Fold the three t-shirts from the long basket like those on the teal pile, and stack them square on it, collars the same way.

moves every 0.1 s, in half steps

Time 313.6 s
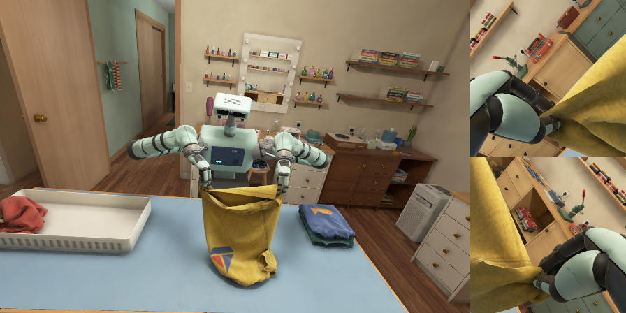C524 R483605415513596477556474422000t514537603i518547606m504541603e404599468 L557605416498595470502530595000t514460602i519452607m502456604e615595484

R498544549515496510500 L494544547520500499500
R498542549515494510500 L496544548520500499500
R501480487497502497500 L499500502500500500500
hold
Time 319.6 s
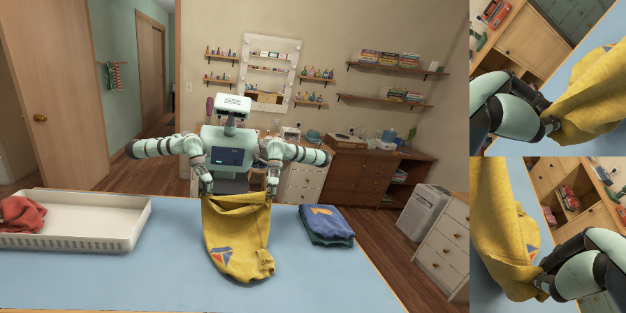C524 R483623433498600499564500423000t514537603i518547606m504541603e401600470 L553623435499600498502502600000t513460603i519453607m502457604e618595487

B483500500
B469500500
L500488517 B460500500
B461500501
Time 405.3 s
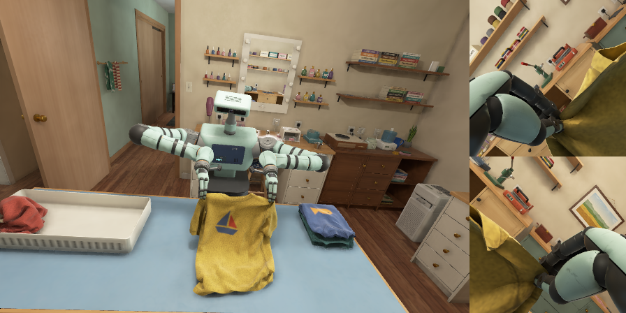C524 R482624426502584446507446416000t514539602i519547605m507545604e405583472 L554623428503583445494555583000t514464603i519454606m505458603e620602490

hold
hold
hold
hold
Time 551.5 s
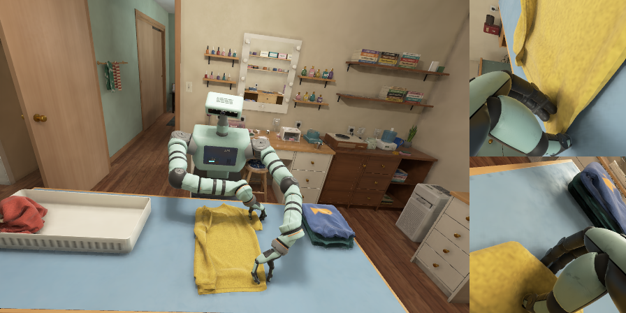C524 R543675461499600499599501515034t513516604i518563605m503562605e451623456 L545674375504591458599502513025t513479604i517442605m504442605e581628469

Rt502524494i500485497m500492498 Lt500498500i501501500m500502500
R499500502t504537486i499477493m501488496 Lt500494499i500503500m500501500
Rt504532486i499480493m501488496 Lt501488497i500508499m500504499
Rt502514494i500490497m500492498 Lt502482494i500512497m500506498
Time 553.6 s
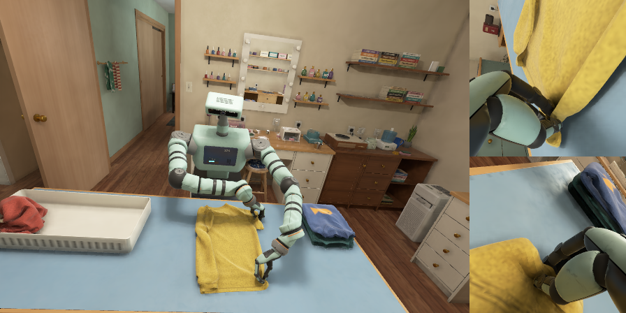C524 R543675461499600499599501515000t513538602i517549605m503547604e451624456 L545674375504591458599501513000t513462602i517452605m502457603e581628469

Ri499475487 Lm502509495
Lt505468479i499527486
hold
Li499527485
Rm498488494 Lt505467478m502509495
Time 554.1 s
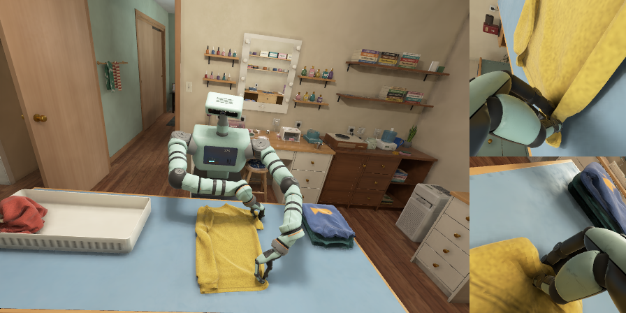C524 R543675461499600499599501515000t514538602i519549605m506547604e451624456 L545674375504591458599501513000t513463602i517452605m502457603e581628469

R496496500 L497502501
R486480498500500496500 L491492501500500496500i499528485
R475462498501500492500t505532479 L485480500497498490500
R466454499501500492500 L478472500496496490500
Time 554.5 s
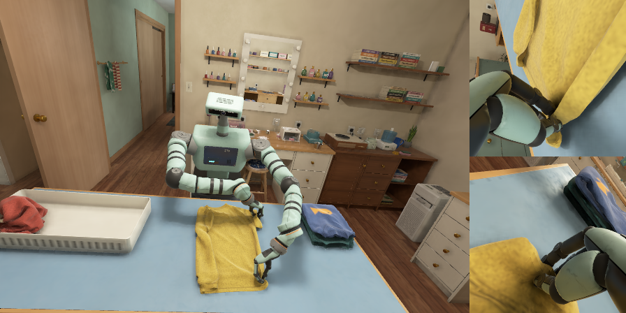C524 R541671461503600499599498515000t513538602i518549605m501544603e447622455 L544672375508590458599498514000t513462602i517452606m502458603e581626469

R461454500501500492500i498475486 L476470501496496490500t505467477i498528484m502509495
R457460500501500492500t505532478i498474486 L475472503496496490500
R453466498501500492500m503490495 L473474502496498490500m502509495
R450468495502500490500 L472480500496498490500
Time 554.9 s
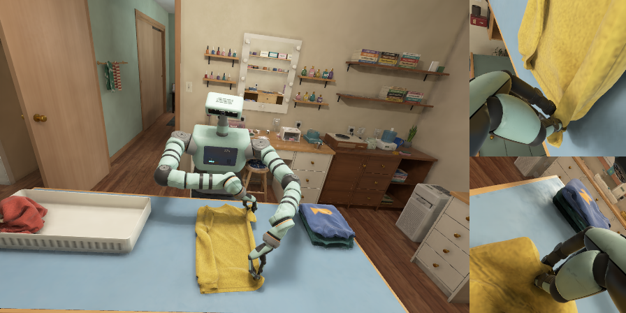C524 R532663460509600499599491514000t513539602i518549605m501545604e435619453 L539667374516588455598491517000t514462603i518452606m502459603e581622468

R448474494502498490500 L468484498495496491500
R446482495501498492500 L466486499495496491500
R444488495501500492500 L468488500496498490500m501509495
R444492495501500492500 L468494500496498490500
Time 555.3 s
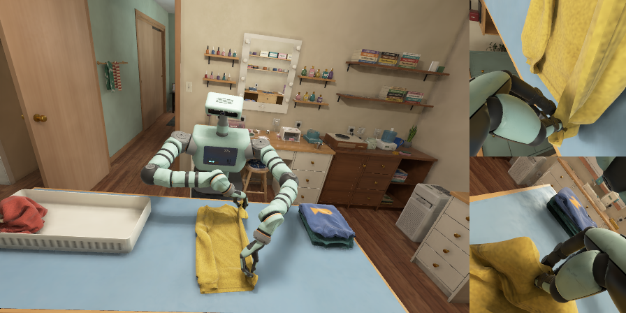C524 R520659458517599499597483515000t513539602i518549605m501545604e420620455 L532664373523585453597484520000t514462603i518452606m504459603e577620466

R443500496501500492500 L468498498496498490500t505466477
R445506497501500492500 L468500498496498490500
R448510496501500492500m503489494 L472504500496498490500
R450516497501500492500 L472506500496498490500m500510494
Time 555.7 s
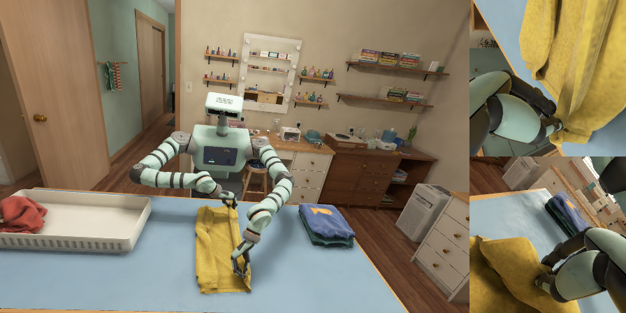C524 R508660457524597500596476514000t513539602i518549605m501545604e406624460 L526665372531581450595477522000t514462603i519452606m505458604e571619464

R453522498501500492500 L474510500496498490500i497528484
R458524498501500492500 L478512502495498491500
R462528498501500492500 L480514503495498491500i497529483
R468532498501500492500 L482514501496498490500
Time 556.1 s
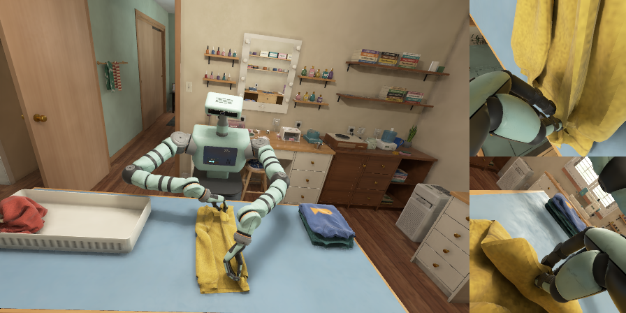C524 R499666456530595501594470514000t513539602i518550605m501545604e396630467 L521668372538577448593471524000t514462603i518452606m503459603e565619463

R475532498500500494500 L485514500496498490500
R485518500 L491508501
hold
R503498503500500500500
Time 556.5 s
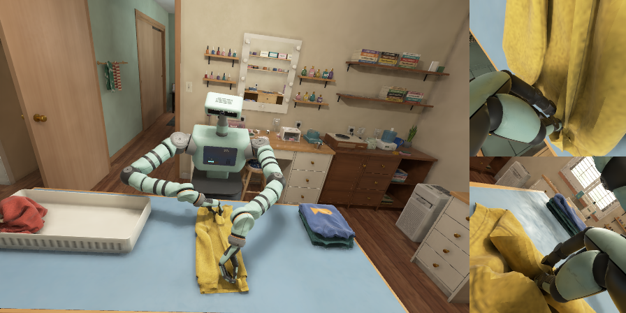C524 R495671456533594501593467514000t513539602i518550605m501545604e392634470 L518670371542574447591467526000t514462603i518452606m503459603e562620462

hold
hold
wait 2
R502496505 L503496503
hold
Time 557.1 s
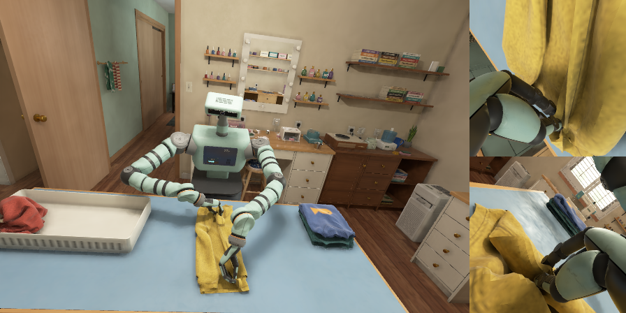C524 R495671456534594501593467514000t513539602i518550605m501545604e392634470 L519670371541574447591467526000t514462603i518452606m503459603e562620462

hold
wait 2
Rt505529481i499475487m503490495 Lt504469480i497527486m501508496
Rt502515492i499485494m503496498 Lt501483492i498516493m501501499
Rt500497501i500496499m503503501 Lt499501500i499503498m500494501
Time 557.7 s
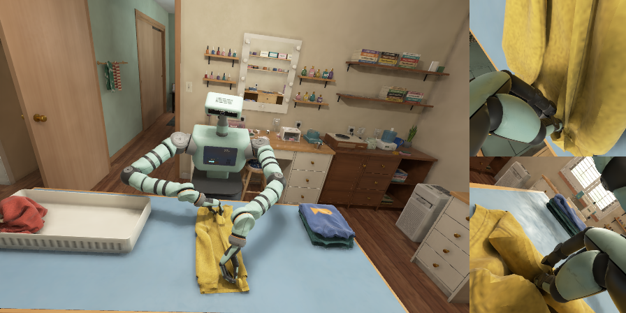C524 R495671456534594501593467514000t513539602i517550605m501545604e392634470 L519670371541574447591467526000t514463603i518452606m506459604e562620462

Rt500490502i500501500m502505501 Lt498508501i500498499m499492501
Rt500489502m501505501 Lt498510501m499491502
Rt500490501i500501500 Lt498509501
Rt500492501i500504500m500505500 Lt499507500i501496500m499495500
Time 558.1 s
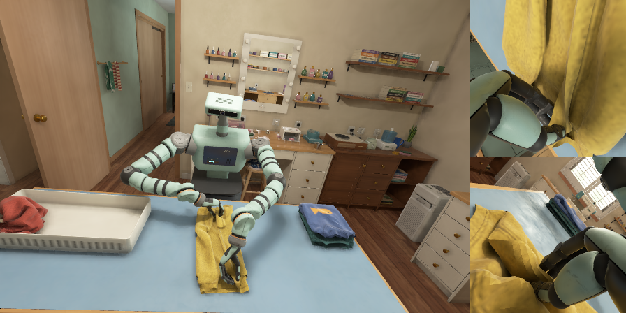C524 R495671456534594501593467514010t513528604i517550605m503551605e392634470 L519670371541574447591467526008t513471604i517451605m504450605e562620462

Ri500505500 Lt500504500i500496500m500497500
Rt500498500
hold
Rt500496500i500504500m500505500 Lt500504500i500496500m500496500
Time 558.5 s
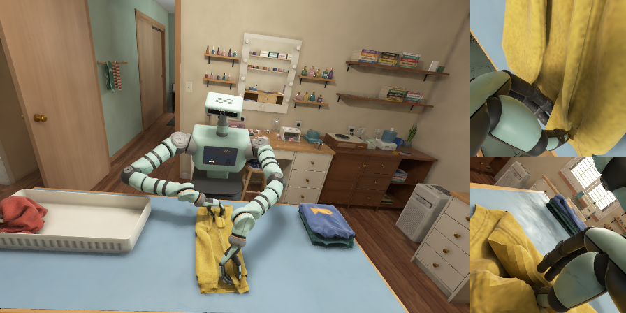C524 R495671456534594501593467514018t513524605i517555605m503554605e392634470 L519670371541574447591467526015t513475604i518447605m504447605e562620462

Rt500495500i500504500
Ri500504500
hold
hold
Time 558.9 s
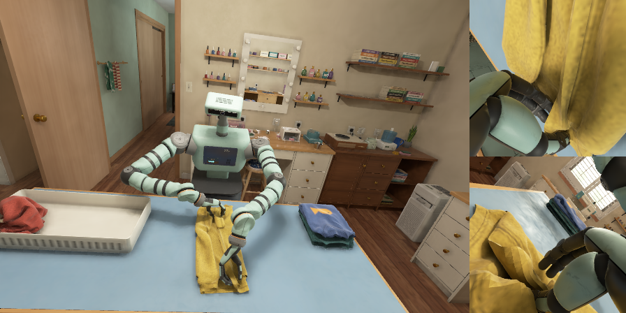C524 R495671456534594501593467514028t513519604i517560605m503559605e392634470 L519670371541574447591467526023t512478604i518443605m504443605e562620462

hold
Rt500495500i500504500m500505500 Lt500504500i500496500m500496500
hold
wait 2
Ri500501500
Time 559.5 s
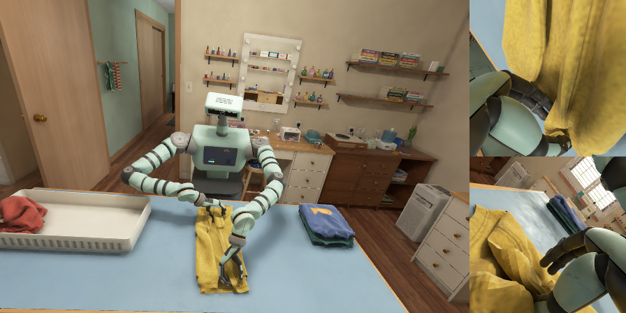C524 R495671456534594501593467514036t512515604i517563605m503564605e392634470 L519670371541574447591467526030t512482604i518439605m503439605e562620462

hold
R499488502 L499488508e499490497
R495472502499500504500 L496474516
R490460503499500508500e496458488 L494462519
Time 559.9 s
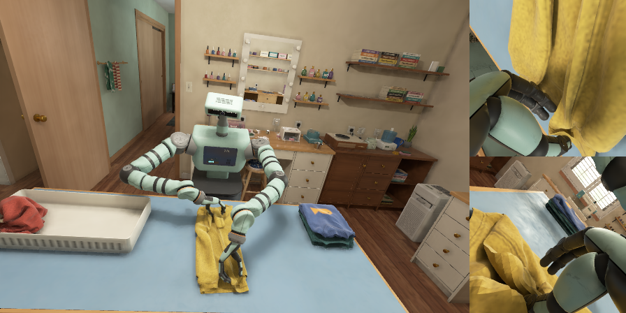C524 R494667456532595500594469514037t513515604i518564605m503564605e392632470 L518667373542574447591467526030t512482604i518439605m504439605e564618462

R488456504499500508500 L492458520
R487456501500500506500 L492460520
R487456501500498506500 L493460519
R486458498501506509500 L499458523502494505500
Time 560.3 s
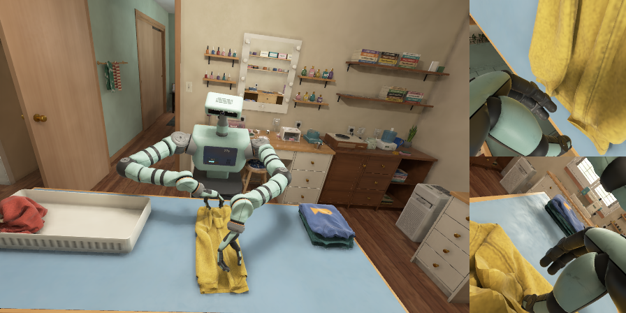C524 R491658456526596500596474514037t513515604i518564605m503564605e390623468 L516658377541574447591468526030t512482604i518439605m504439605e567613462

R483458495504518512500 L510454534504486512500
R481456494504524512500 L518450542507482516500
R479456494504528512500 L520448542508480518500
R479458494504528512500 L518448540507480520500t500501500i500499500m500499500
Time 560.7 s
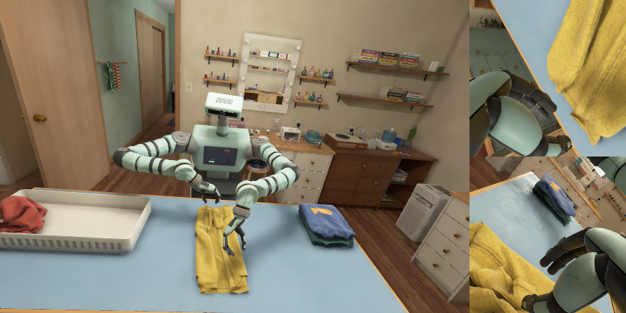C524 R485649454517599499598483494037t513515604i518564605m503564605e387611469 L520648385538581456590478538030t512482604i518439605m504439605e576607465

R479460494504528512500 L518450540507480520500
R479458494503528514500 L518450540510480519500m500499500
R479456494503526514500 L518450540510480519500
R478458491504528512500 L520450541508480518500t500501500i500499500m500499500
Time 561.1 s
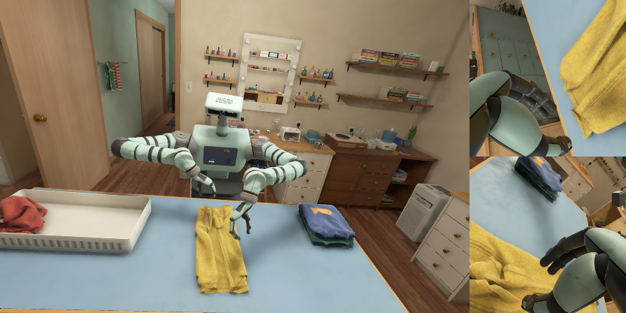C524 R480640453507600499596493473037t513515604i518564605m503564605e385600471 L525638394532589466586488550032t512483604i518438605m503438605e585601469

R480458492504528512500 L520450541508480518500
R479456494504528512500 L518448540509480521500
R478458491504528512500 L518448542509480521500
R478458491503526514500 L518450542508480518500t501501500i500499500m500499500
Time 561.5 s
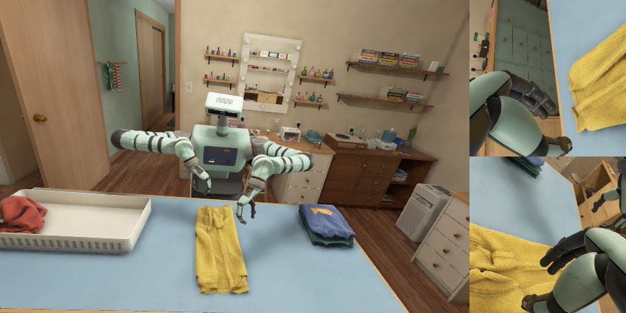C524 R475631451497600502588503452037t513515604i518564605m503564605e385591473 L529628404523594476578498562033t512483604i518437605m503437605e593595474

R480458492503526514500 L518450540508480518500
R479458494504526510500 L518452546511478515500e524466527
R482458497505524509500 L515456554513478510500
R481456499506522507500 L509458558516476504500t500501500i500499500
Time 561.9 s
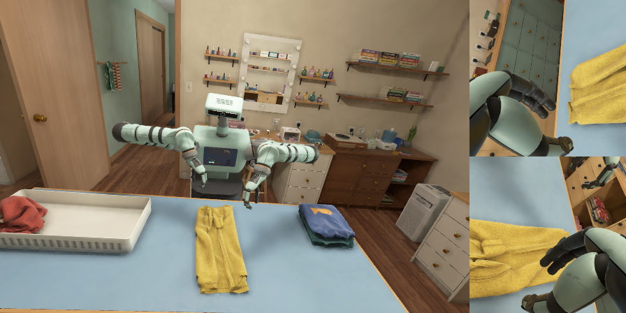C524 R471621450491599507577512437037t513515604i518564605m503564605e386583475 L533619415516598486567499575035t513484604i518437605m503437605e598588481

R483456500507522505500 L508458559518476503500
R482458501506522507500t500499500i500501500m500501500 L508458559518476503500t500502500m500499500
R480456501506522507500 L508460559517476505500
R481456499507522505500 L510462560517476505500
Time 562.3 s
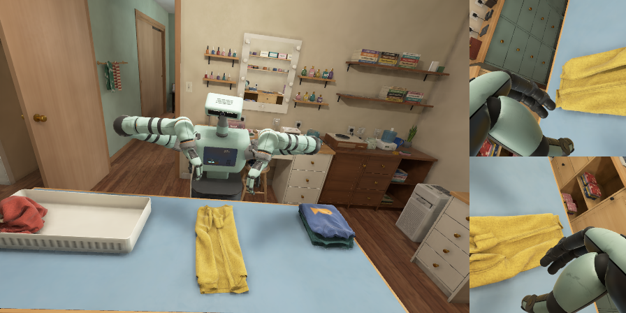C524 R467612450488598514564518425038t512514604i518565605m503565605e387576478 L535611429514599502552491585037t513486604i518436605m503436605e600579486

R483458500507522505500 L510460560516476502500
R485458500506522507500 L510460560516476502500i500499500m500499500
R482458501506522507500 L510460560518478503500
R482456501506522507500 L510462560518478503500t500501501
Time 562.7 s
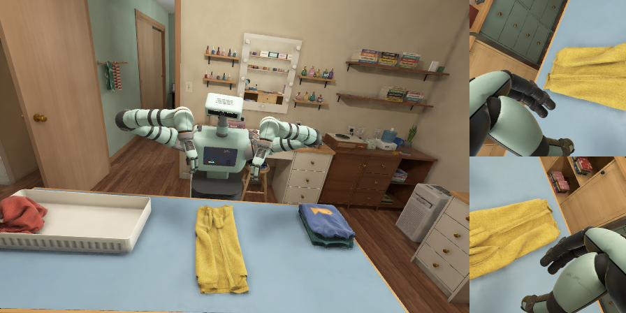C524 R464603450487597521549525416039t512514604i518565605m503565605e388571481 L538604444510598516536481591039t513486604i518435605m503435605e602571493

R481456499506522507500 L510460560518476503500
R485466500505516504500 L509468547514480503500
R493484501502508501500 L504484521
L500494504
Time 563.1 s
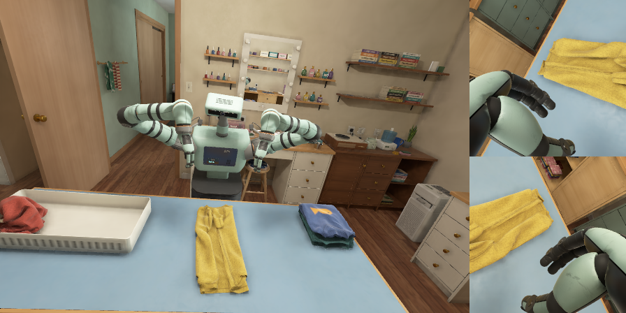C524 R461597450488596525540528413039t512514604i518565605m503565605e390567483 L540599452506597524526475593040t513487605i518435605m503435605e603567498

L500498500503500499500
R499498502
hold
hold
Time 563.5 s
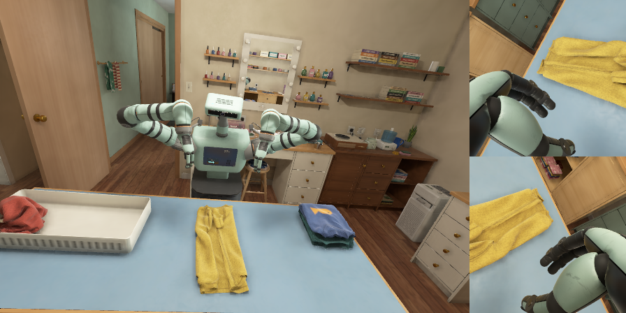C524 R461597450488596525540528413039t512514604i518565605m503565605e390567483 L540599452507597525526474593040t513487605i518435605m503435605e602567498

L499496504 B499500500
B491500500
B476500500
B464500500
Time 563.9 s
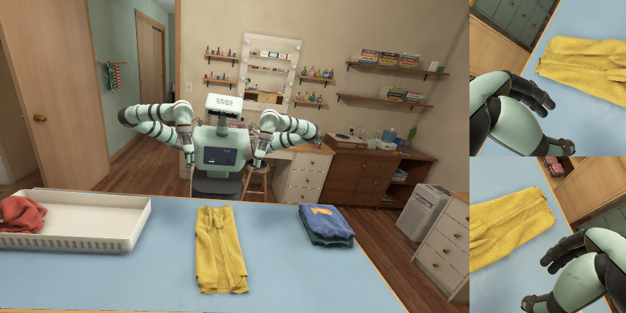C524 R461598455487596526540529413039t512514604i518565605m503565605e389567488 L539600457506596526526473593040t513487605i518435605m503435605e602567503

B461500500
B467500500
B480500500
hold
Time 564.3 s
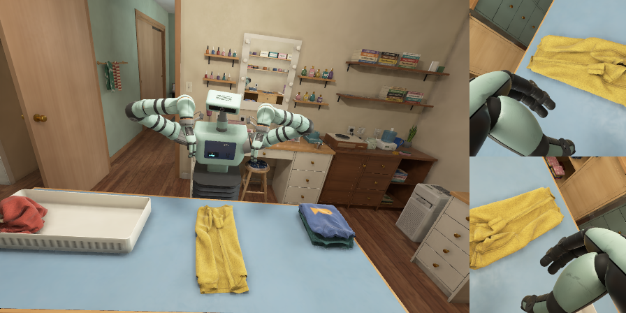C524 R460596471488596524540527412039t512514604i518565605m503565605e388567501 L538598473507597524526475593040t513487605i518435605m503435605e601567517

hold
hold
hold
hold
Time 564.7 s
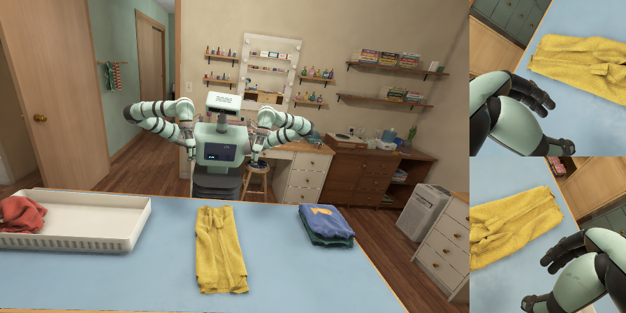C524 R460597468488596525540528413039t512514604i518565605m503565605e388567501 L538599470507596525526474593040t513487605i518435605m503435605e601567517

hold
hold
hold
hold
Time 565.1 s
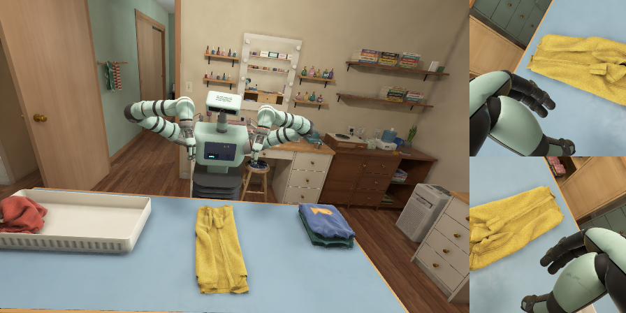C524 R460597468488596525540528413039t512514604i518565605m503565605e388567501 L538599470506596525526474593040t513487605i518435605m503435605e601567517

hold
B495499500
B482497500
B468496500
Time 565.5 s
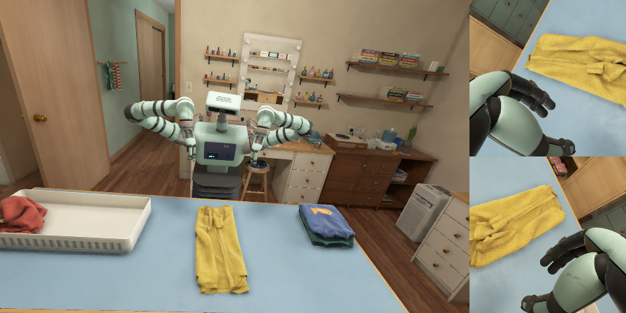C524 R459598472487596526540529413039t512514604i518565605m503565605e387567505 L538600474506596526526473593040t513487605i518435605m503435605e600567520

B462495500
B465495500
B477497500
hold
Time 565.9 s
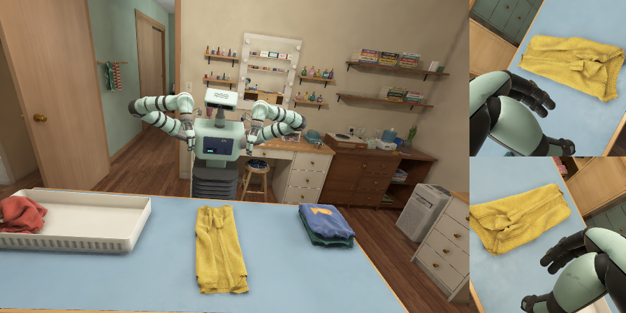C524 R456596489488596524540527412039t512514604i518565605m503565605e385567519 L534598491507597524526475593040t513487605i518435605m503435605e597567534

hold
hold
hold
hold
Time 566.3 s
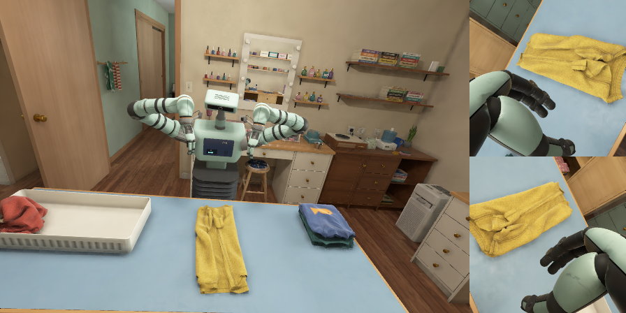C524 R457598485488596525540528413039t512514604i518565605m503565605e385567519 L535599487506596526526474593040t513487605i518435605m503435605e597567534

hold
hold
hold
hold
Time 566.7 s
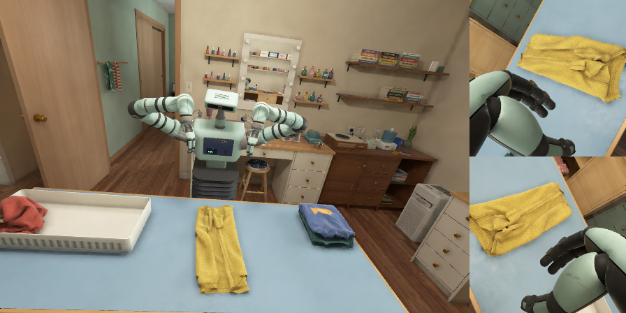C524 R456597486488596525540528413039t512514604i518565605m503565605e385567519 L535599488507597525526474593040t513487605i518435605m503435605e597567534

hold
R514526497494498498500 L486526498495500502500
R528556485491496496500 L471556491490502503500
R533568477491496496500 L468566483490502503500
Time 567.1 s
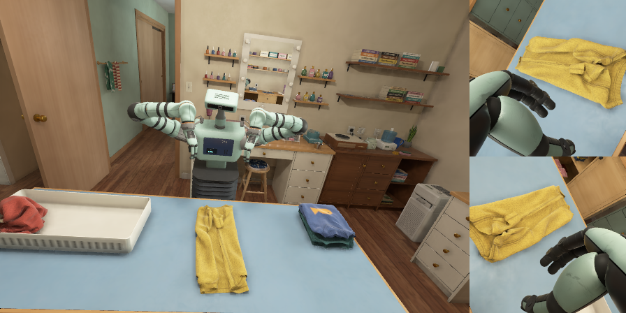C524 R460606483488597521542524412039t512514604i518565605m503565605e385570516 L531607486506598521527478594040t513487605i518435605m503435605e597569532

R534568475491498494500 L468568478490502504500
R535568477490498494500 L469568481488502504500
R536566480490496494500 L469566485488502504500
R535566482490496494500 L467566487488502504500
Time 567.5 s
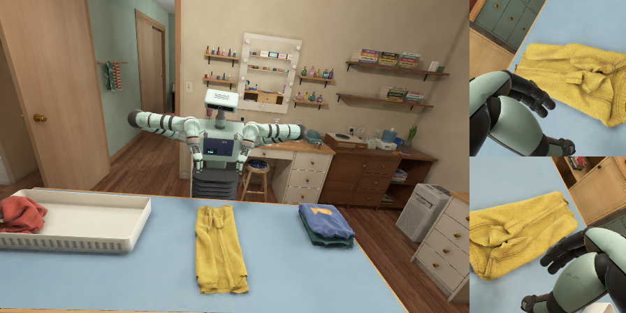C524 R468622477492599514545516412039t512514604i518565605m503565605e388577509 L523623481503599513529487595040t513487605i518435605m503435605e595575525

R533570481489496496500 L466568484488502504500
R534570479489496496500 L466570482490502504500
R532570479490496494500 L471570482490502504500
R520568489490498494500 L482568491490500503500
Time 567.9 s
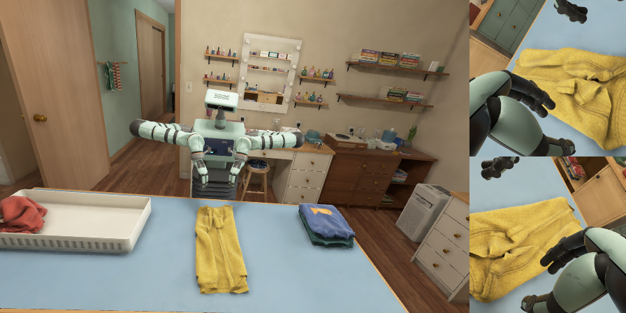C524 R475638472495600507548509413039t512514604i518565605m503565605e393586502 L517639476501600506531494595040t513487605i518435605m503435605e591583517

R507564499491500494500 L494564500492498503500
R502562505493500495500 L499562504492498503500
R502564505494500498500 L500564504493498501500
R501562503494500498500 L501564503493496501500
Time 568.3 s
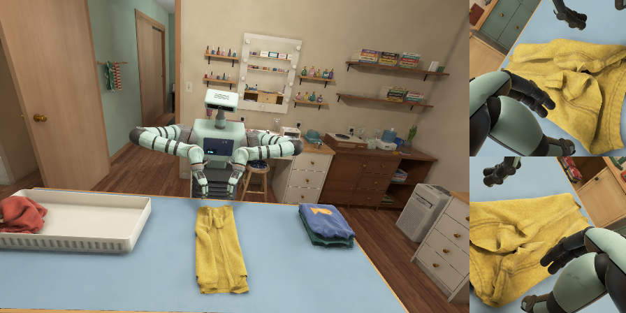C524 R476653472497600502548503412039t512514604i518565605m503565605e393595499 L516654476500600501529500596040t513487605i518435605m503435605e591593513

R499558502494500498500 L499558502495496502500
R501534503 L499532504
R501508503 L499508502
L501498503
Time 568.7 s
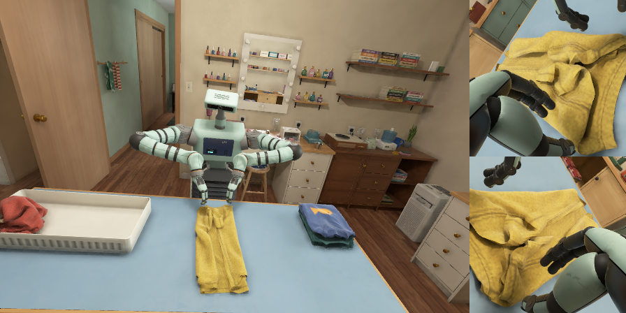C524 R476660472498600500548501412039t512514604i518565605m503565605e393601498 L516661476499600499528501596040t513487605i518435605m503435605e591599512

hold
R499500502 L499500502
R501512503 L499512502498500499500
R500524504 L499524504
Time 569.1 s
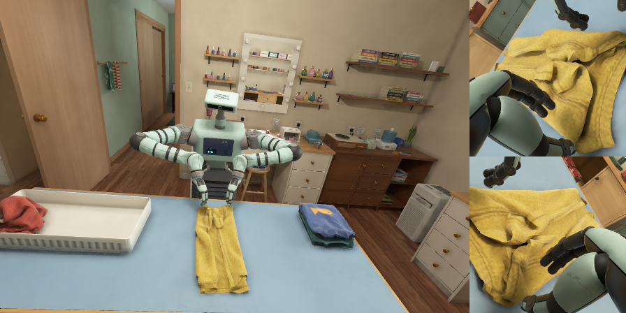C524 R476662472498600500548501412039t512514604i518565605m503565605e393602498 L516663476499600498528502596040t513487605i518435605m503435605e591600512

R500530504 L498528506
R500532504498500499500 L498530506
R500532504 L500530506
R500532504 L500530506
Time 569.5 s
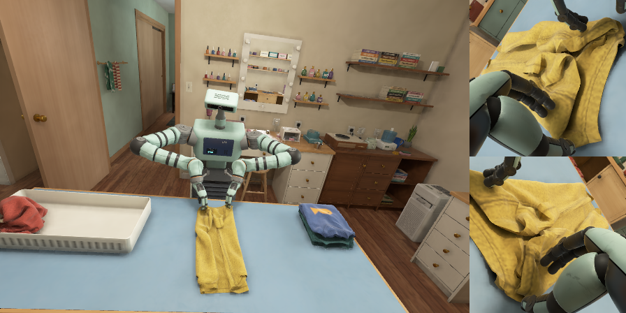C524 R476670473498600500548501412039t512514604i518565605m503565605e393607498 L516670477499600498528502596040t513487605i518435605m503435605e590605511

R500532504 L498532506
R500528504 L497530503499500502500
R500514504 L499516502
hold
